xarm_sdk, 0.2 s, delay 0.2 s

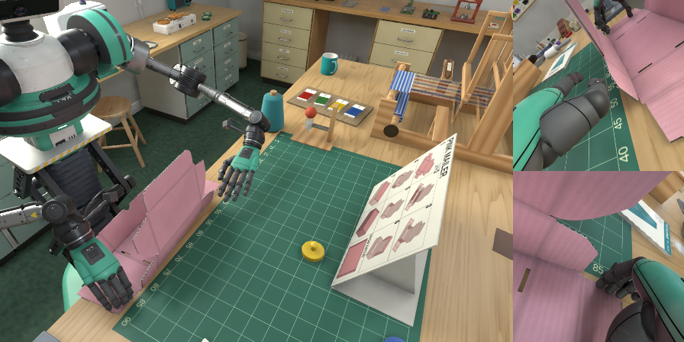R 453 -209 896, 0 0 -100, 99 -15 0, 71, tips 9 7 124, 21 93 126, 4 93 124, -12 95 121, -28 96 106. L 508 210 907, 5 -27 -96, -19 94 -28, 46, tips 53 -88 75, 27 -144 97, 5 -154 102, -18 -145 97, -40 -122 86. Base. Camera 949 -414 1615, -39 66 -64, 85 53 3
right.set_servo_cartesian([452.9, -209.2, 896.4, 179.8, 0.2, 81.6])
right.set_gripper_position(632)
right.move_thumb(9.4, 6.9, 123.7)
right.move_index(20.7, 93.3, 125.6)
right.move_middle(4.3, 93.2, 124.4)
right.move_ring(-12.0, 95.5, 121.3)
right.move_little(-27.7, 96.0, 106.4)
left.set_servo_cartesian([508.4, 210.2, 906.9, -163.7, -0.1, -168.7])
left.set_gripper_position(404)
left.move_thumb(53.2, -88.1, 74.5)
left.move_index(26.6, -143.6, 96.5)
left.move_middle(4.7, -153.6, 102.2)
left.move_ring(-17.7, -144.9, 97.5)
left.move_little(-39.8, -122.2, 86.4)
base.move(0.0, 0.0, 0.0)

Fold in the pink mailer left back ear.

right.set_servo_cartesian([449.0, -208.9, 883.2, 181.0, 0.1, 81.3])
right.set_gripper_position(687)
right.move_thumb(14.9, 1.0, 124.0)
right.move_index(20.7, 93.8, 125.6)
right.move_middle(4.2, 93.2, 125.4)
right.move_ring(-12.0, 95.3, 121.3)
right.move_little(-27.7, 95.8, 106.5)
left.set_servo_cartesian([492.2, 219.2, 878.7, -164.6, -0.2, -162.0])
left.set_gripper_position(405)
left.move_thumb(52.2, -88.0, 74.5)
left.move_index(26.8, -143.6, 96.9)
left.move_middle(4.6, -153.6, 102.3)
left.move_ring(-17.3, -145.3, 97.1)
left.move_little(-39.9, -122.8, 85.2)
